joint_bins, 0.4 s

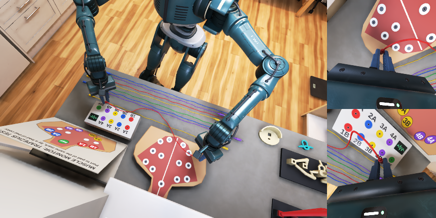R joints 84 14 -93 67 79 -70 -10, 597 -25 905, 25 13 -96, 89 -42 17, 11. L joints 89 65 -102 75 85 -62 -17, 550 485 898, 28 8 -96, -47 -86 -21, 11. Torso joints 393. Base. Camera 747 370 1632, -36 -18 -92, -58 81 6

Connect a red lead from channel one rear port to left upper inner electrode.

113 122 140 131 112 166 169 0 116 121 133 106 154 175 140 0 128 128 128 128
